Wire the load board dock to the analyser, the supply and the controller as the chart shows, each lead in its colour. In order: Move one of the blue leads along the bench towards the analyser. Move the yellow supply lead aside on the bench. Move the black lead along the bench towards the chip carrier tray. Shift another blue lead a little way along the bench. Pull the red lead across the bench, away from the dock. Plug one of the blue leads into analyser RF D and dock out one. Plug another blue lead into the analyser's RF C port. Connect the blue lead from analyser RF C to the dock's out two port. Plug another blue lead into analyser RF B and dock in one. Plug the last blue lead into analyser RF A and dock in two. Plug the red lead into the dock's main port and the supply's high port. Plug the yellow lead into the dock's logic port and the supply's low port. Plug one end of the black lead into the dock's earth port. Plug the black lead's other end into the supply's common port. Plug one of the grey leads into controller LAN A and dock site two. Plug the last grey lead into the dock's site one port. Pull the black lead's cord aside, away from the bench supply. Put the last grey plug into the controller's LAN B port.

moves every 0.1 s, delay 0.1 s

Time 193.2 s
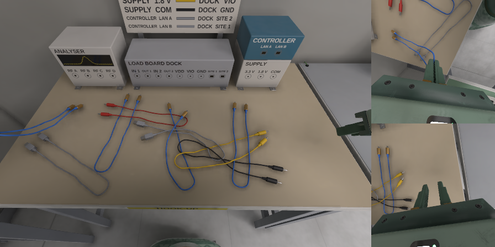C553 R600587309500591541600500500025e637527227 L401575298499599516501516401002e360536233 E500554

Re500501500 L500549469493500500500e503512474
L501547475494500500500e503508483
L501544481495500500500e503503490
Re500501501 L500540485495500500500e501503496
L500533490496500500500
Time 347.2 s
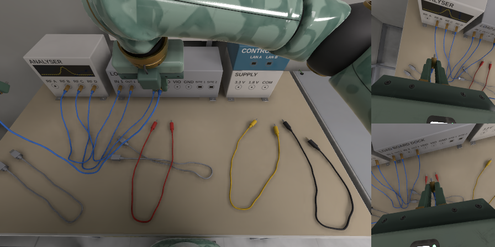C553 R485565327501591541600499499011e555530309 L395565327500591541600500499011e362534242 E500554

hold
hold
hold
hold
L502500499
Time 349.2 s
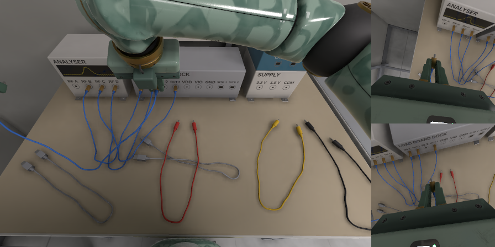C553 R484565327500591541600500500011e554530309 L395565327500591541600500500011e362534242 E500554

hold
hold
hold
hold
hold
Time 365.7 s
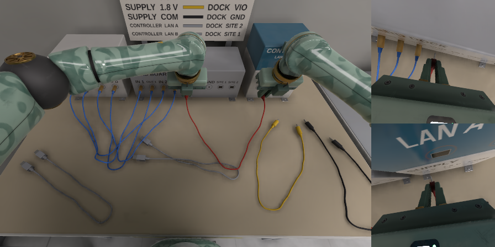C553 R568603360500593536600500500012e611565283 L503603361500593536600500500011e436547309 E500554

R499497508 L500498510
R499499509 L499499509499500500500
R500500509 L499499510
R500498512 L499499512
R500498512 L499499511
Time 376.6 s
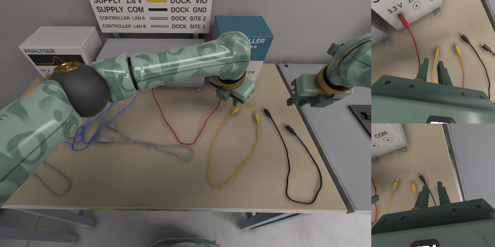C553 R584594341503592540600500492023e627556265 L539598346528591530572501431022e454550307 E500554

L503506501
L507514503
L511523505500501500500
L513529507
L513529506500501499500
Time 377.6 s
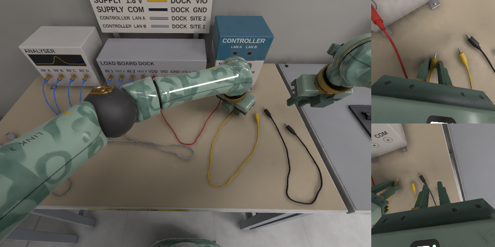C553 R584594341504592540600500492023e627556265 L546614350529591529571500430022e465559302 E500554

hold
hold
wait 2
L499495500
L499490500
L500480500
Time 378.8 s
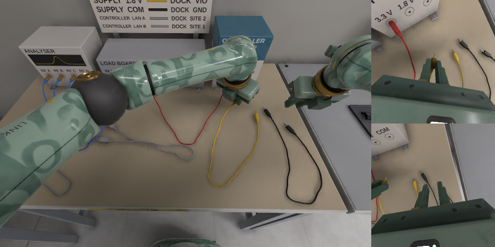C553 R581594339503592540600500492023e627556265 L545602350529591529571500430012e460552305 E500554

R450504466 L458495491
R451504467 L460503492
R462503474499500500500 L469506493
R475502483 L479505495
R488501492 L490502497
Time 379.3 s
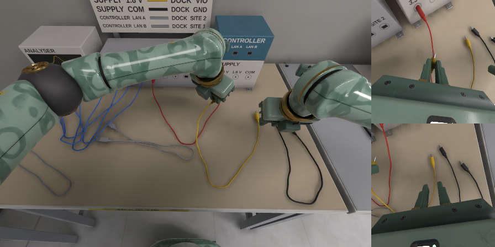C553 R558596323504592540600500491023e621560274 L525596347529591530571500430011e440552308 E500554

R496501496 L497501499
hold
hold
hold
hold
L500499499
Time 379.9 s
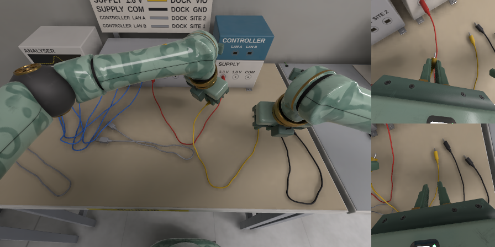C553 R554597321504592539600500491023e619560276 L522597346529591529571500430011e437552308 E500554

R500499499
L500499499
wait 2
B501499500
B505497500
B511494500
B516491500
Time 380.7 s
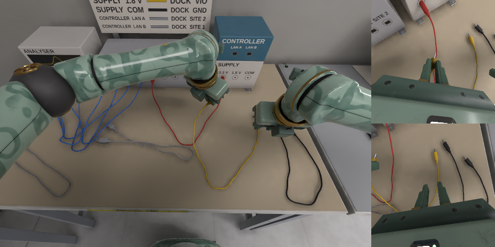C553 R555596321504592539600500491023e619560276 L523597346529591529571500430011e437552308 E500554

R501501501 B520489500
B521489500
B521489500
B518490500
B515492500
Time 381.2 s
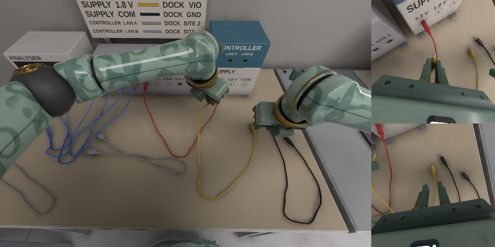C553 R555597321504592539600500491023e618560275 L523597346529591529571500430011e437552307 E500554

B509495500
hold
hold
hold
hold
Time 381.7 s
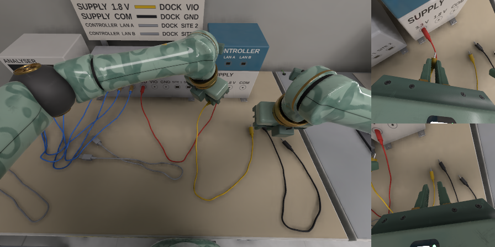C553 R555597321504592539600500491023e619560276 L523597346529591529571500430011e437552309 E500554

R500507503
R500515506
R499525511501500500500
R499531514
R500531514501500500500
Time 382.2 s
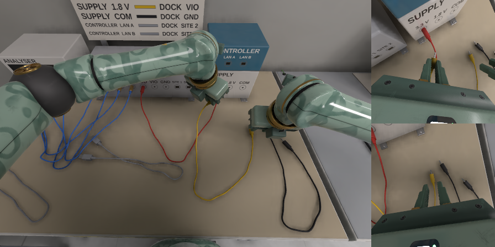C553 R555604325504592539600500491023e618564275 L523597346529591529571500430011e437552308 E500554

R500527512
R500519508
R500511504501500500500
R500505502
R500502501501500500478
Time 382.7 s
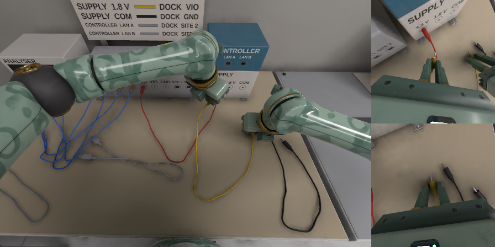C553 R555615329504591540600500491023e615571273 L523597346529591529571500430011e437552308 E500554

hold
hold
hold
L499499500
R501498500 L494499501500497500500
R501492500 L487499503500494500500
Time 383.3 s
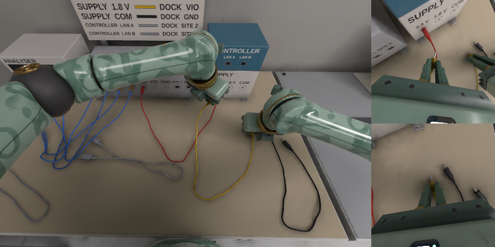C553 R555615330504591541600500491011e616571273 L522597346529591529571500430011e437552309 E500554

R500478501 L475499505500489500500
R499467501 L464499506500484500500
R495461507 L452499509500478500500
R491462515499499500500 L444499511500475500500
R484471528499497500500 L440499512500473501500
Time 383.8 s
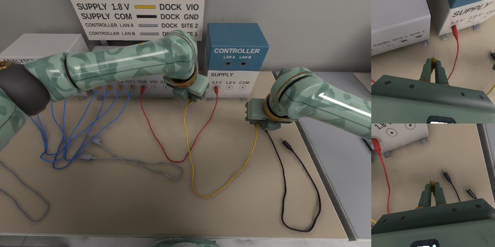C553 R554601332504591541600500491011e616565277 L504597350520591536588500453011e426550308 E500554

R479483537500496500500 L441500511499473501500
R476497544501496500500 L447503512499476501500
R476508545501496500500 L456507512500480500500
R480514538501497500500 L468511511500485500500
R487515528501497500500 L479512509500490501500
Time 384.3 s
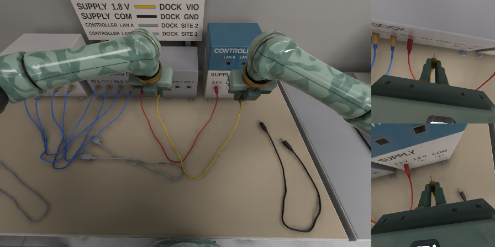C553 R544597350502592540600500497011e602564291 L480598356504591540599500490011e411548304 E500554

R494514516 L490511506
R498511507 L497508504
R500506502 L500504502
L500501500
hold
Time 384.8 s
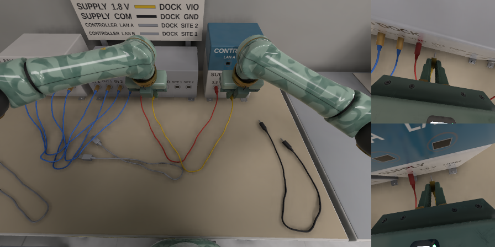C553 R541603358501591540600500499011e596567293 L474603360500591540600500499011e409550303 E500554

hold
R500499502 L500499502499500500500
R500499505 L500498505498500499500
R499499508500500501500 L500497508497500499500
R499499509 L500498509497500500500
R500499509 L500498510
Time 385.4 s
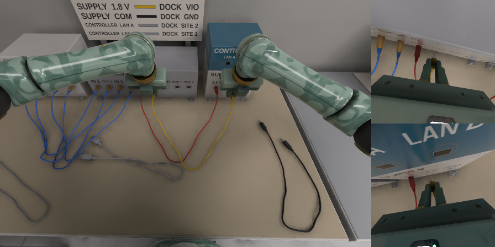C553 R541603361500592540600500499011e595567294 L474603362501593538600500499011e411550303 E500554

R500499509 L500498510
R500500510 L500499511
R500500511 L500500512
R500500510 L500500511
R500500511501500500500 L499500512
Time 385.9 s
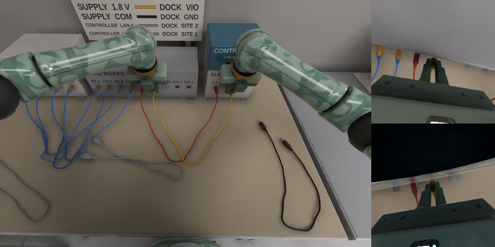C553 R541602365500592539600500499011e592567296 L474603366500594535600500499011e414550306 E500554

R500500511 L500500511
R500500507
R500500503 L500500504
R500500498 L499500499
hold
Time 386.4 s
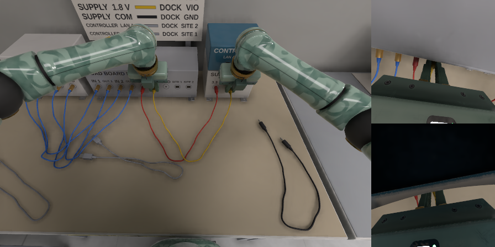C553 R541602366500592539600500499011e591566297 L474603367500594535600500499011e415550306 E500554

R500500498 L499499499
hold
hold
R500499498500500500511 L499499499500500500511
hold
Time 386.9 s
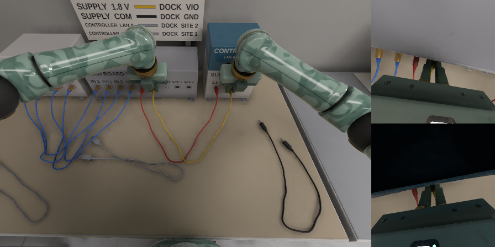C553 R541602365500592540600501499011e592567295 L474603366501593536600500498011e413550304 E500554

hold
hold
R500498499 L501498499
R500493497 L501494497
R502488493500499500500 L498488493
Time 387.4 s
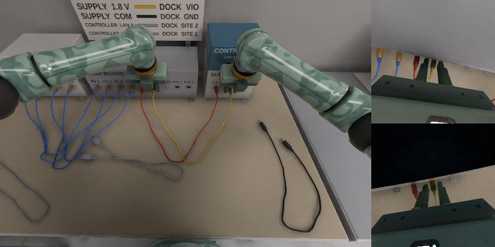C553 R541602364500592540600501499022e593566295 L474602366501593536600500498022e413550304 E500554

R505483487 L494482489
R512482479500497500500 L487479483
R520485470499493500500 L478480476501499500500
R530493461499490500500e540500472 L466483469
R537501455499489500500 L456489465
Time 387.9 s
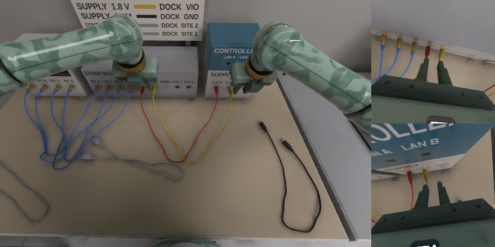C553 R547594354497592540600501507022e601563291 L467593358501593538600499499022e405545302 E500554

R539509454499488500500 L450493463
R537514458499489500500 L448495461500500500500
R530518465499492499500 L448495460
R522520474499495499500 L447495461500500500500
R514519483499497500500 L446496461
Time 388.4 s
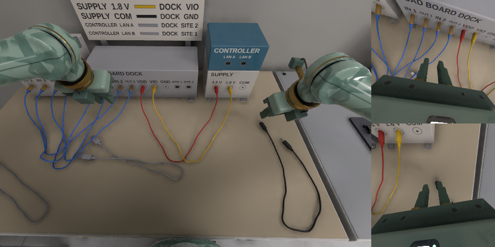C553 R564600333491592539597500524022e623563269 L440589339501592539600499499022e379542282 E500554

R508515491 L446496461500499500500
R503509496 L447495461
L447495461500500501500
L450496464500500501500
L456496468500500500500
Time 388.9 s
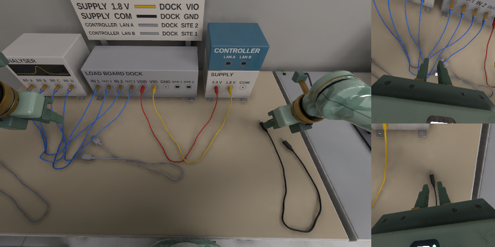C553 R567606330490592538597500526022e626563262 L415587321500592540600500499022e362538248 E500554

L466497475
L477498483500499500500
L487499491
L495499496500500500500
hold
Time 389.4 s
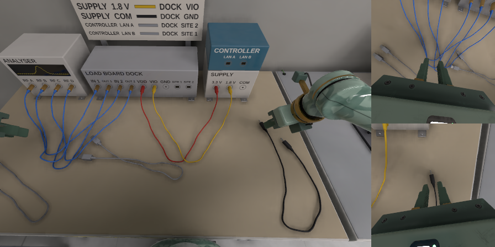C553 R567606330490592538597500526022e626563262 L399586310500591541600500500022e361533225 E500554

hold
L500500500
R500502501501500500500
R499507503
R498513506501499500500
R497517508501499500500
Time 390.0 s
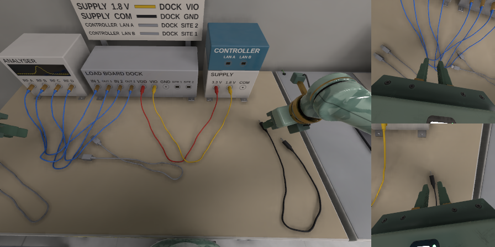C553 R567607330490592538597500526022e626564262 L399586310500591541600500500022e361533225 E500554

R497517507
R498513505501500500500
R499508503
R499503501
R500501501500500501478
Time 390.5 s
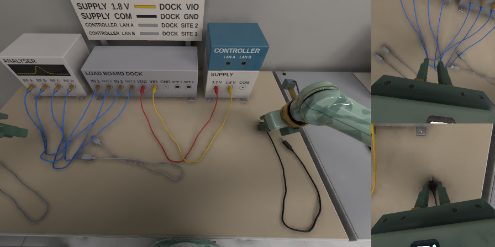C553 R566614334490591539596499527022e624568263 L399586310500591541600500500022e361533225 E500554

hold
hold
hold
R499499500
R499495500500500500500
R499484500
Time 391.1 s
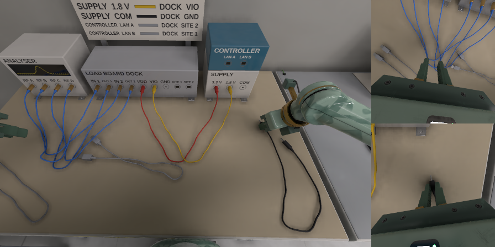C553 R566614334489591539596500527012e624568263 L399586310500591541600500500022e361533225 E500554

R500472500
R496464501
R489462503500501500500
R476466507500502500500
R463475510500504500500
